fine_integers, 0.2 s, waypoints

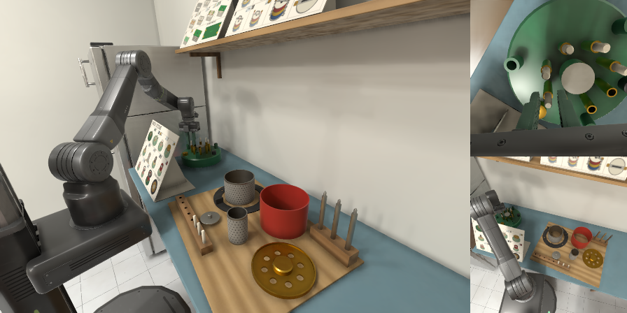R 628 317 120, 0 0 -100, 52 -85 0, 24. Base. Camera -14 -732 520, 63 67 -39, 72 -70 -4
62793,31744,12013,30235,8475,42,2384,0,0,0

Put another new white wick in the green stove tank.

62754,31784,12206,30241,8476,66,2385,-2,0,0
